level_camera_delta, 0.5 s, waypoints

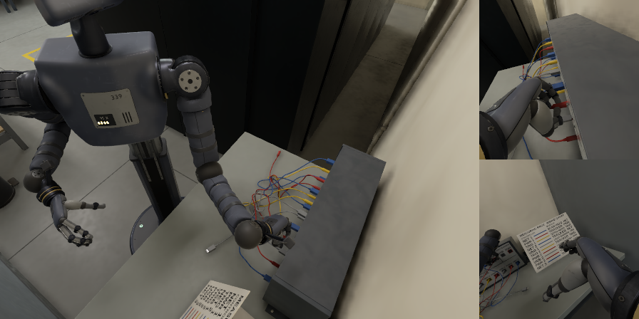R -413 736 355, 89 46 -3, 7 -20 -98, 96, tips 15 -12 123, 21 106 124, 4 106 125, -13 107 122, -28 104 102. L 176 813 336, 39 90 -17, -43 2 -90, 0, tips 12 -37 106, 19 -56 109, 7 -46 62, -10 -44 56, -22 -42 51. Base. Camera 979, 2 77 64, 100 -3 0

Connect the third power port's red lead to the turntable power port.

R501501498500500500500t500500500i500500500m500500500r500500500l500500500 L510496486499501499500t508476483i505524481m500500500r500500500l500500500 B500500500
